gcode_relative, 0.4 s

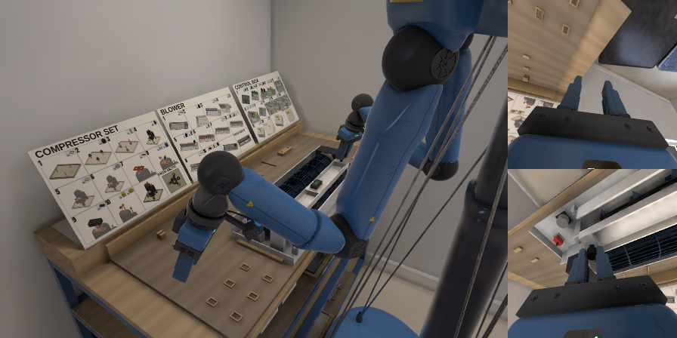R 354 -300 134, 25 -7 -97, 30 95 0, 18. L 371 526 215, 32 18 -93, -36 93 6, 39. Base. Camera -6 827 666, 51 -73 -46, -83 -56 -2

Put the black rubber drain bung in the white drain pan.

T1 G91 G1 X0.2 Y-0.5 Z-4.3 A0.0 B0.0 C0.0 S0.0
